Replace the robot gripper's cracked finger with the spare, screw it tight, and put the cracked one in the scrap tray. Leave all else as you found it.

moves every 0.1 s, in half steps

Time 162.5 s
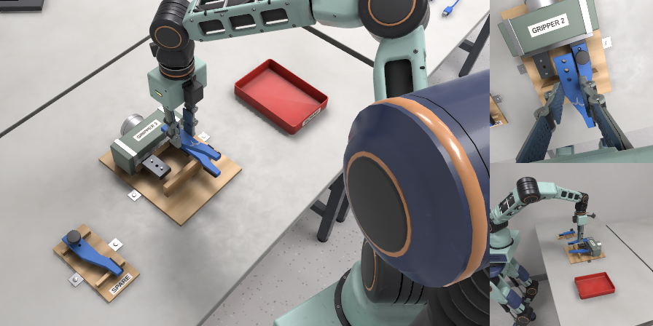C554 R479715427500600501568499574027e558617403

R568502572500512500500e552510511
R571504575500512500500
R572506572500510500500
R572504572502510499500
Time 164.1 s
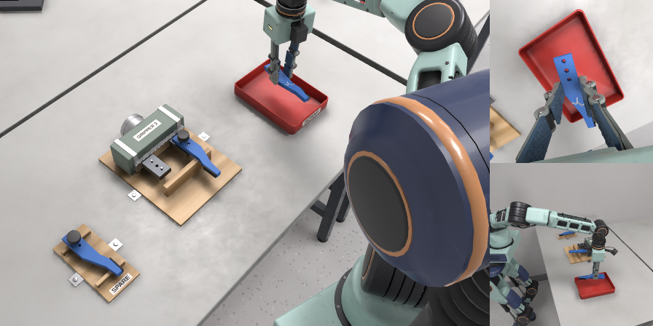C554 R532725481500600500586500552027e582634412

R503546501
R499532498
R499520498
hold
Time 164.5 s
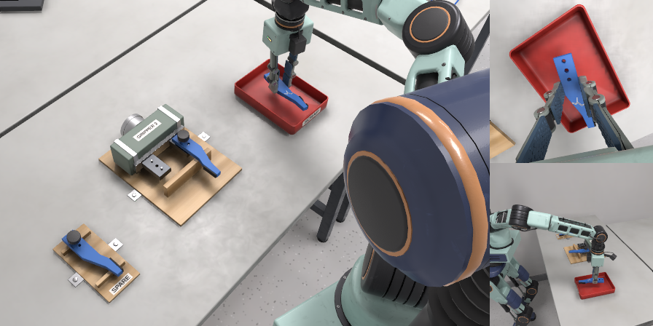C554 R532732481500600500586500552027e582637413

hold
hold
hold
R496504502500502500500
R495508504500504500500
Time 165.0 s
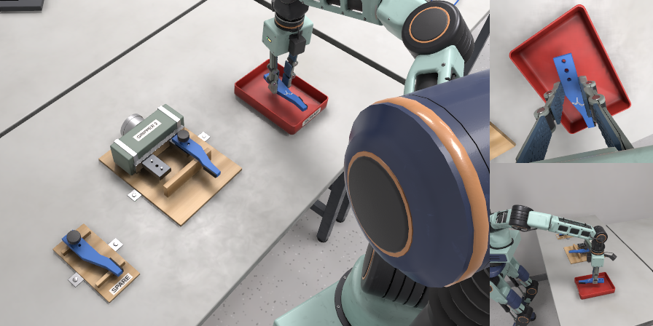C554 R532732481500600500586500551027e582638413

R492514506500508500500
R490518507500510500500
R492524506500510500500
R495526504500508500500
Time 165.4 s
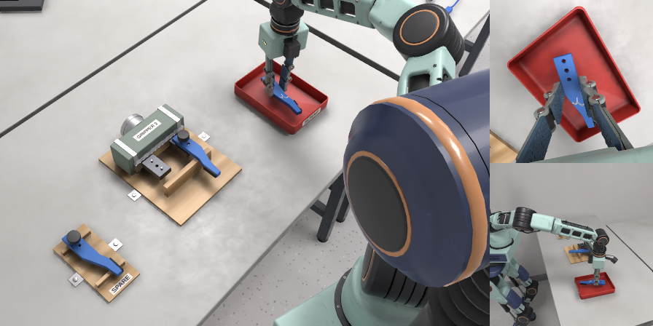C554 R530737483500600500589500545027e580640415

R497524504500506500500
R495522504
R497518504
R498512501e504510503
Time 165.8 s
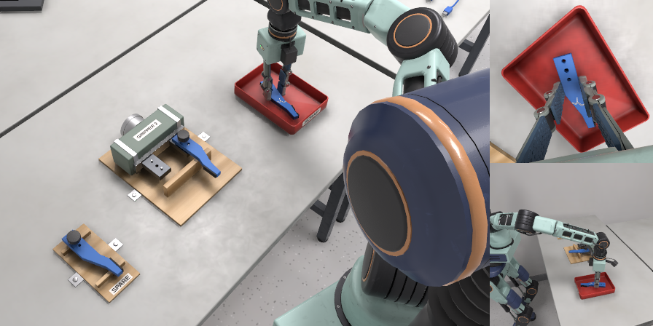C554 R530741483500600500590500543027e579643416

R500504500e505508502
hold
R502500499500502500500
hold
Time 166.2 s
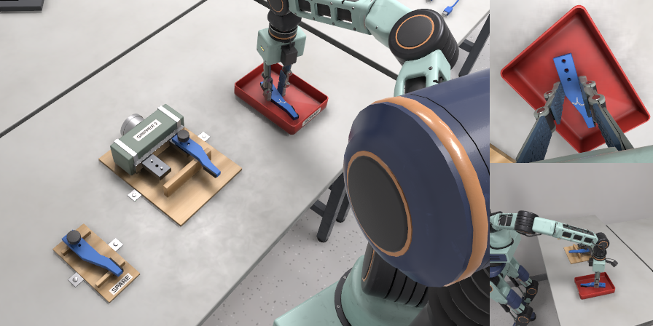C554 R530741483500600500591500542027e579644416

hold
R500502500500500500519
hold
hold
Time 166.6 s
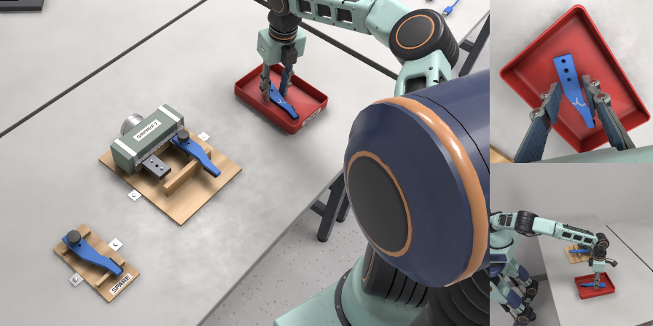C554 R530742483500600500591500542044e580644416

hold
hold
hold
R500494500
R500486500
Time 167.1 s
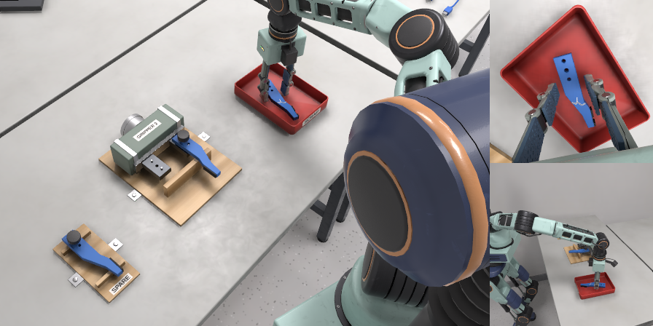C554 R530741483500600500591500542046e579644416

R497474499
R497464499
R500452500
R502442499
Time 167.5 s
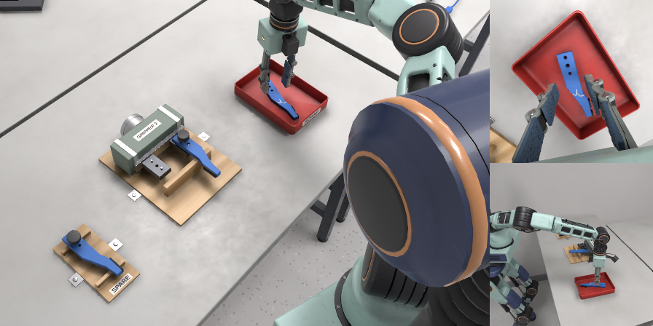C554 R530732483500600500591500542046e579640414

R496432495
R490430487
R472436469500496500500
R454450451500494500500e496462482
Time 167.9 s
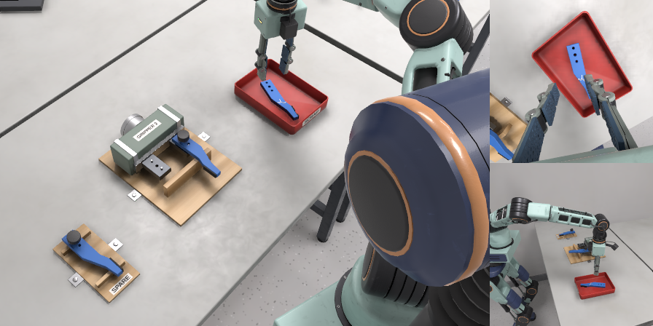C554 R525718478500600501590500544046e579631411

R443474436499492498500
R437496428497490499500
R434504421498490501500
R434500418498492501500
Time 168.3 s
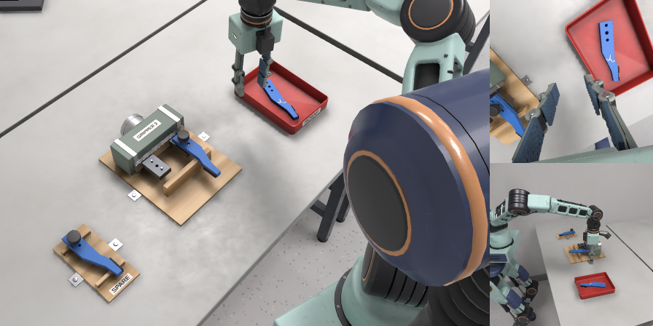C554 R512716462500600501587499550046e577624407

R433498419500492500500
R432500422500490500500e476484491
R432502422498490501500
R434502421498492501500
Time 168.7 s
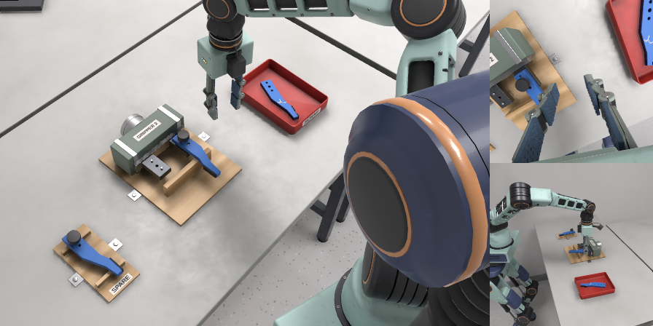C554 R497716445500600501583499556046e571619405

R432500417498492501500
R430500418498490501500
R432500422498490501500
R434500423500490500500e456496496
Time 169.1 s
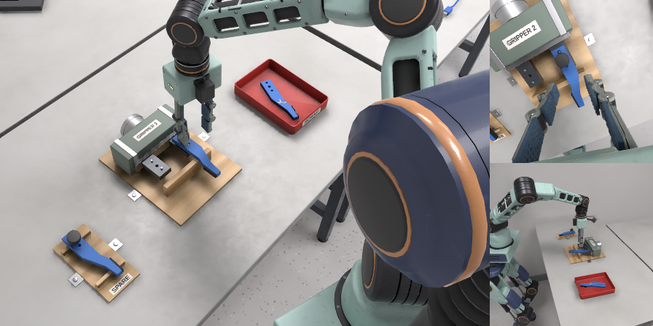C554 R482716427501600501579499561046e562616402

R432500422500490500500
R429500421498490501500
R429500421498492501500
R427500422500492500500
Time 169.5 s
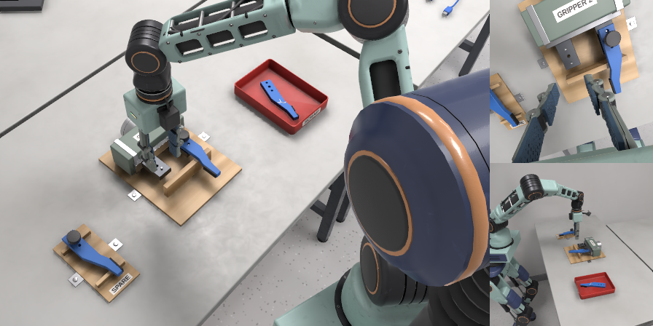C554 R466716410501600501574499567046e550616401

R428500423500490500500
R430500423498490501500
R432498422499492503500e441512488
R434498421501490502500e439514485
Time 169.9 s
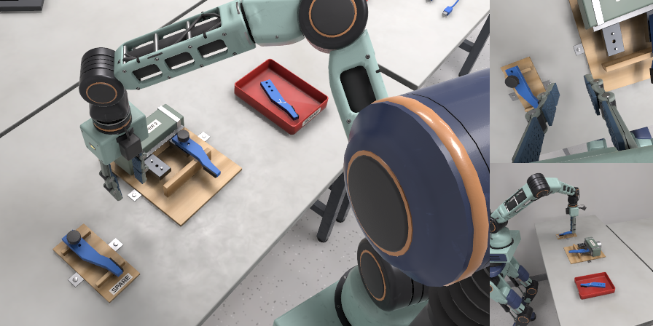C554 R451716393501600501570499572046e536618398

R430498423500490500500
R428500423498492501500
R433508430499494503500
R443520436
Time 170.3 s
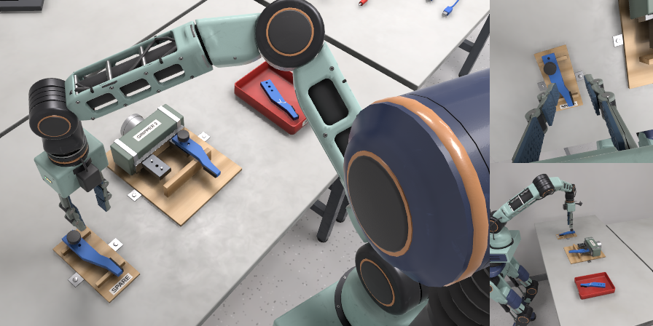C554 R436717376501600500565499576046e520621392

R458542454
R474560473
R490566489
R498562496e485532511
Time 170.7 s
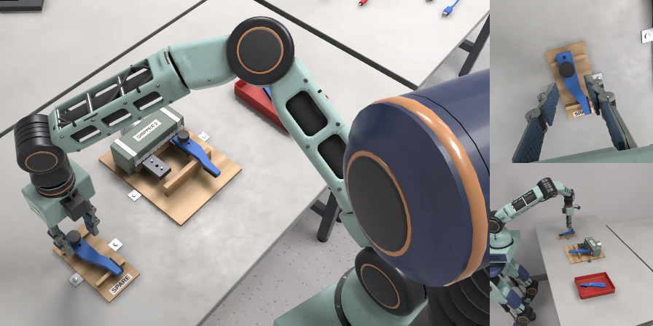C554 R431730371501600501565499576046e511628390

R502552499
R500540500
R499528498
R500518500
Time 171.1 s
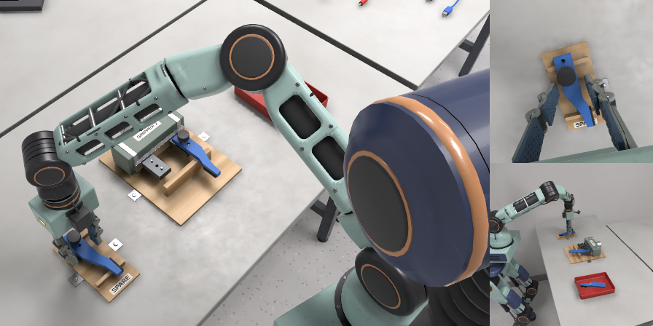C554 R431738371500600500565500576046e509633392

hold
hold
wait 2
R497498499500500500471
R496496497
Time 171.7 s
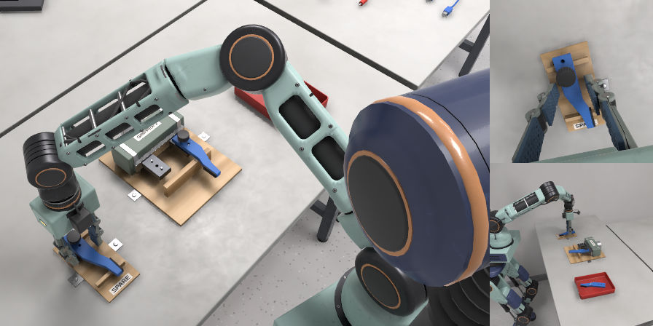C554 R431738371500600500565500576046e509633392

hold
hold
hold
R500496500
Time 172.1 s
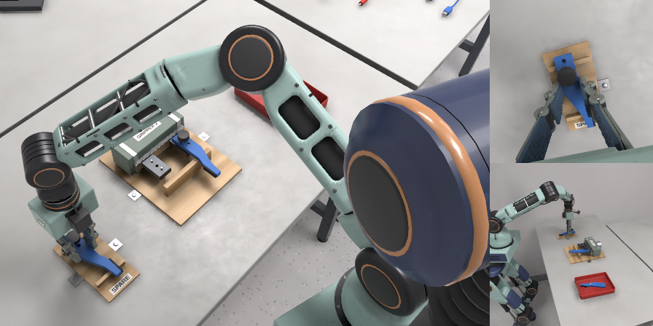C554 R431738370500600500565500576027e509633391

R500492500
R500484500
R500478500
R500468500
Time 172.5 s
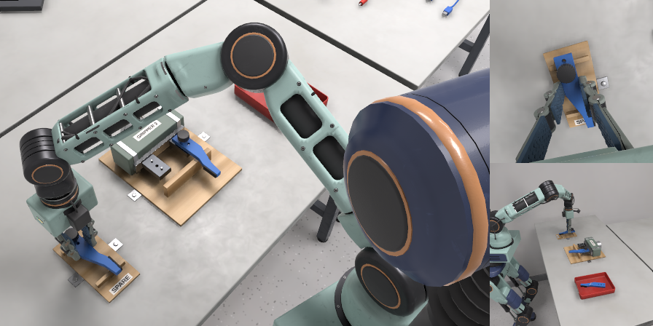C554 R431735370500600500565500576027e510631391

R501460502
R506458508
R514458515
R526470527
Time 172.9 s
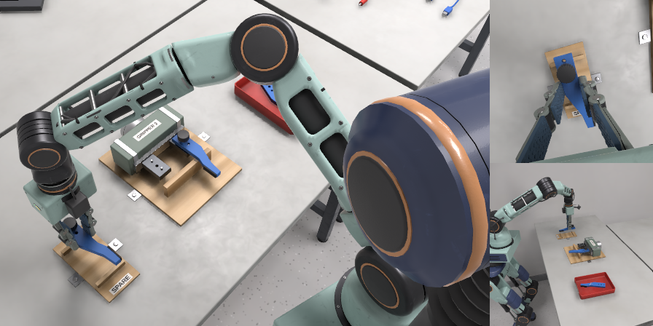C554 R432726372500600500565500576027e514626391

R534484539499498498500
R539492545
R540494547e542492524
R541494549e544494523
